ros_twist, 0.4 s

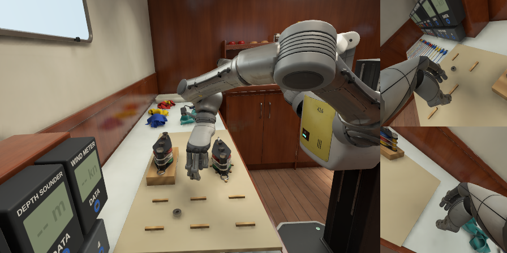R 501 -424 975, 0 0 -100, 100 0 0, 35, tips 14 25 134, 26 76 135, 7 76 135, -11 44 71. L 597 224 924, 0 0 -100, -29 -96 0, 41, tips 14 -22 134, 26 -79 135, 6 -80 135, -11 -43 71. Base. Camera 592 819 1269, 3 -95 -32, -100 -1 -6

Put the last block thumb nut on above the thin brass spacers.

right_twist: {linear: {x: 0.000, y: 0.000, z: 0.000}, angular: {x: 0.00, y: 0.00, z: 0.00}}
right_gripper: {position: 0.035}
right_thumb: {thumb_x: 0.000, thumb_y: 0.000, thumb_z: 0.000}
right_index: {index_x: 0.000, index_y: 0.000, index_z: 0.000}
right_middle: {middle_x: 0.000, middle_y: 0.000, middle_z: 0.000}
right_ring: {ring_x: 0.000, ring_y: 0.000, ring_z: 0.000}
left_twist: {linear: {x: 0.126, y: 0.168, z: -0.047}, angular: {x: 0.00, y: 0.00, z: 0.61}}
left_gripper: {position: 0.041}
left_thumb: {thumb_x: 0.000, thumb_y: 0.000, thumb_z: 0.000}
left_index: {index_x: 0.000, index_y: 0.000, index_z: 0.000}
left_middle: {middle_x: 0.000, middle_y: 0.000, middle_z: 0.000}
left_ring: {ring_x: 0.000, ring_y: 0.000, ring_z: 0.000}
cmd_vel: {linear: {x: 0.000, y: 0.000}, angular: {z: 0.000}}
